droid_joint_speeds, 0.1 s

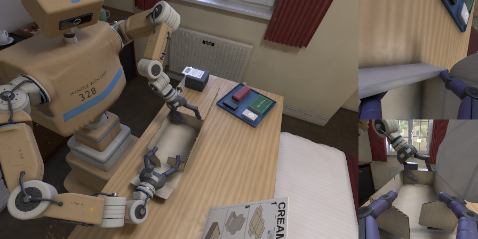R joints 66 38 -76 69 -29 59 135, 467 -100 78, -4 100 -5, 100 4 1, 76, tips 0 -47 146, 0 46 147. L joints 126 -5 -126 109 -66 -13 30, 474 128 58, 60 16 -78, 78 11 62, 67, tips 0 47 145, 0 -36 146. Torso joints 380. Base. Camera 644 -485 736, -23 64 -73, 91 41 7

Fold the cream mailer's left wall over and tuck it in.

[0.00, 0.00, 0.00, 0.00, 0.00, 0.00, 0.00, 0.33, 0.000, 0.000, 0.000, 0.000, 0.000, 0.000, 0.00, 0.00, 0.00, 0.00, 0.00, 0.00, 0.00, 0.59, 0.000, 0.000, 0.000, 0.000, 0.000, 0.000, 0.000, 0.000, 0.000, 0.00]
